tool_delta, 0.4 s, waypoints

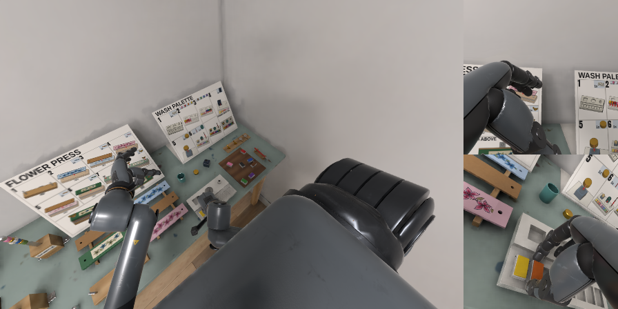R -109 701 237, -2 100 -1, -50 0 87, 13, tips 17 27 124, 25 68 125, 6 45 63, -14 42 56. L -305 462 319, 24 65 73, 79 30 -53, 96, tips 17 13 122, 29 -106 123, 6 -107 125, -18 -107 121. Base. Camera 1535, 0 79 61, 100 0 0

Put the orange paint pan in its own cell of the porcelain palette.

R499501494500501500505t500496500i500503500m500500500r500499500 L500500500 B500500501
